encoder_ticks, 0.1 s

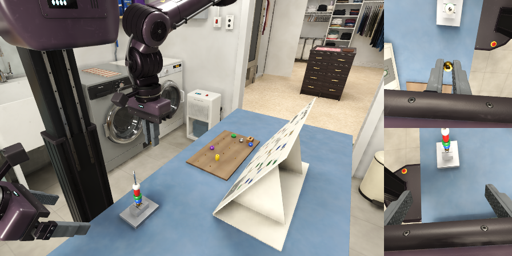R joints -13 51 -4 103 -75 1 4, 326 -224 161, 0 67 -74, 100 0 0, 110. L joints 86 16 -111 113 -71 -12 95, 324 24 210, 0 0 -100, -100 0 0, 13. Torso joints 916. Base. Camera 704 -319 510, -52 72 -47, 81 58 0
1900,2632,1999,3216,1189,2059,2091,110,3023,2234,787,3334,1237,1908,3133,13,916,0,0,2048

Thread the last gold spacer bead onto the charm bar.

1900,2631,1997,3214,1190,2059,2090,110,3013,2145,808,3267,1223,1927,3160,10,916,0,0,2048
